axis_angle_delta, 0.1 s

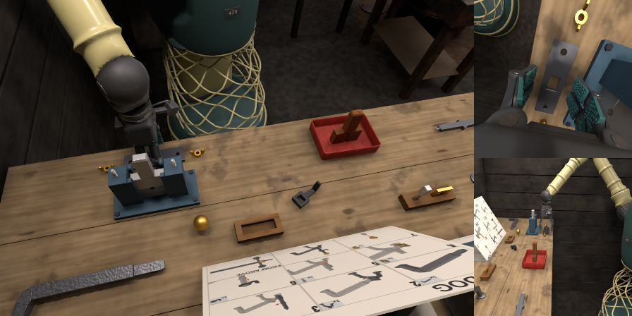R 613 -408 30, 0 0 -100, 97 -23 0, 66. Base. Camera 1058 -406 629, -48 25 -84, 43 90 1

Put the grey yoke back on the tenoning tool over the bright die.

position: 0.0 -0.1 -0.9; rotation: -0.05 -0.99 0.16 0.2
base: 0.0 0.0 0.0
